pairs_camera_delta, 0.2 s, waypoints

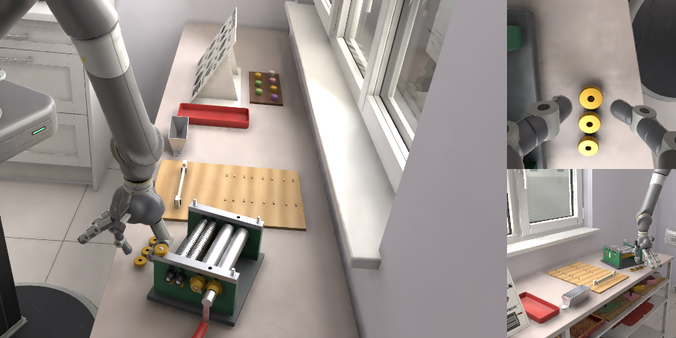R -259 184 1165, -10 83 54, -95 -24 19, 40, tips 0 -33 176, 30 124 157, 0 30 178, -30 125 157. Base. Camera 858, 10 -83 -54

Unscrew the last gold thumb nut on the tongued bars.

position x=+5 y=-35 z=-23 rotation rx=+0.1 ry=+0.0 rz=+0.0 grip=-1 thumb thumb_x=+0 thumb_y=+0 thumb_z=+0 index index_x=+0 index_y=+0 index_z=+0 middle middle_x=+0 middle_y=+0 middle_z=+0 ring ring_x=+0 ring_y=+0 ring_z=+0 | base forward=+0 left=+0 turn_left=+0.0
